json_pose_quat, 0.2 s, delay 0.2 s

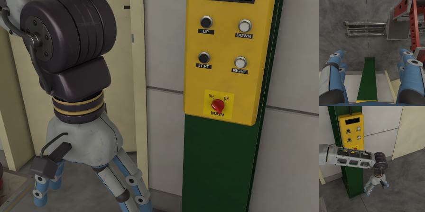R 88 -488 356, 0 0 -100, 0 100 0, 126, tips 18 -74 147, 18 74 147, -18 74 147, -18 -74 147. Camera -229 -704 726, 82 29 -50, 34 -94 0
{"arm": {"position": [0.088, -0.488, 0.356], "rotation": [0.000, 0.000, -1.000, 0.000], "gripper": 0.126, "thumb": [0.018, -0.074, 0.147], "index": [0.018, 0.074, 0.147], "middle": [-0.018, 0.074, 0.147], "ring": [-0.018, -0.074, 0.147]}}

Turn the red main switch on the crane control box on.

{"arm": {"gripper": 0.074, "thumb": [0.018, -0.020, 0.155], "index": [0.018, 0.043, 0.155], "middle": [-0.018, 0.043, 0.155], "ring": [-0.018, -0.043, 0.155]}}
